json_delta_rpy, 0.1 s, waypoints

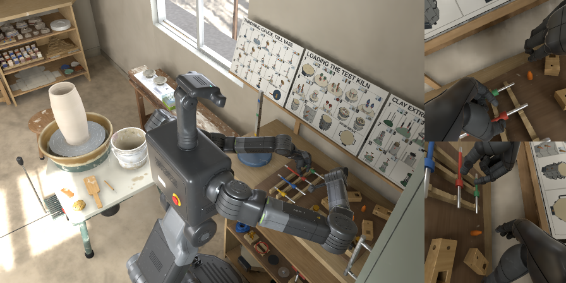R 594 -251 109, 46 -26 -85, 59 81 8, 96, tips 15 -12 123, 21 106 124, 4 106 125, -13 107 122, -28 104 102. L 548 -86 84, 2 -28 -96, -100 -9 0, 15, tips 15 -25 124, 15 -68 126, 6 -44 74, -10 -40 66, -21 -40 59. Base. Camera -471 -775 1315, 44 60 -67, 81 -59 0

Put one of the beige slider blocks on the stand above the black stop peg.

{"right": {"position": {"x": -0.6, "y": 1.5, "z": 0.2}, "thumb": {"thumb_x": 0.0, "thumb_y": 0.1, "thumb_z": 0.0}}, "left": {"position": {"x": 3.8, "y": -3.1, "z": -3.9}, "rotation": {"roll": 0.4, "pitch": 0.0, "yaw": 0.1}, "thumb": {"thumb_x": 0.3, "thumb_y": 0.7, "thumb_z": 0.0}, "index": {"index_x": -0.3, "index_y": 0.0, "index_z": 0.0}, "middle": {"middle_x": -0.1, "middle_y": -0.1, "middle_z": 0.1}, "ring": {"ring_x": -0.1, "ring_y": -0.1, "ring_z": 0.1}, "little": {"little_x": 0.2, "little_y": 0.0, "little_z": 0.0}}, "base": {"forward": 0.0, "left": -0.1, "turn_left": 0.0}}
